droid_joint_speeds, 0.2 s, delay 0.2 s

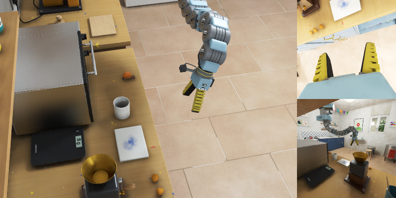R joints -30 24 17 10 -12 -35 85, 838 -49 187, 18 -38 -91, -98 -1 -19, 92. Torso joints 304. Base. Camera 1800 -407 1245, -69 14 -71, 20 98 -1

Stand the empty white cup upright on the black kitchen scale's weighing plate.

[0.25, -0.20, 0.08, 0.20, 0.46, -0.05, -0.70, 0.00, 0.000, 0.000, 0.000, 0.00]
